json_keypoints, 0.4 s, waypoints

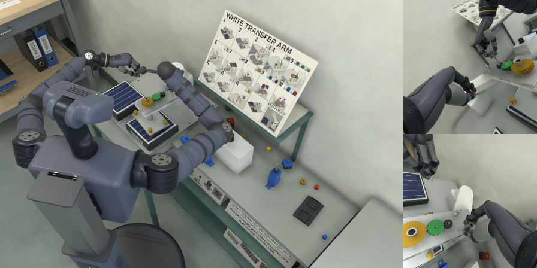R 596 -100 993, 3 1 -100, 100 8 3, 5, tips 16 36 124, 24 55 125, 7 57 125, -10 43 56, -22 42 51. L 652 83 987, 20 -48 -86, -32 79 -52, 0, tips 15 -41 124, 23 -50 125, 7 -50 125, -10 -41 61, -22 -40 55. Base. Camera -496 -497 2101, 61 15 -78, 22 -98 -2
{"right": {"points": [592.6, -100.7, 1112.5, 583.4, -100.7, 992.1, 608.6, -98.6, 992.9], "thumb": [15.6, 35.5, 124.3], "index": [23.8, 55.0, 125.5], "middle": [6.6, 56.7, 125.1], "ring": [-9.8, 43.0, 55.5], "little": [-21.9, 41.8, 50.9]}, "left": {"points": [628.4, 140.3, 1089.5, 648.6, 91.0, 981.5, 655.1, 75.1, 991.8], "thumb": [14.9, -41.0, 124.1], "index": [23.3, -50.1, 125.0], "middle": [6.7, -50.0, 125.1], "ring": [-9.7, -40.7, 60.9], "little": [-21.5, -40.3, 55.3]}, "base": [0.0, 0.0, 0.000]}

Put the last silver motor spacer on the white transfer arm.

{"right": {"points": [592.2, -100.1, 1086.8, 585.6, -99.8, 966.6, 605.6, -98.2, 967.1], "thumb": [17.9, 49.1, 119.9], "index": [22.0, 47.4, 122.6], "middle": [6.1, 50.7, 122.3], "ring": [-10.0, 42.5, 56.0], "little": [-21.4, 41.3, 51.3]}, "left": {"points": [628.3, 140.3, 1089.6, 648.6, 91.0, 981.6, 655.0, 75.1, 991.9], "thumb": [15.2, -44.7, 123.0], "index": [22.7, -48.0, 124.2], "middle": [6.5, -48.3, 124.3], "ring": [-9.8, -40.4, 61.5], "little": [-21.3, -40.3, 55.2]}, "base": [0.0, -0.1, 0.000]}
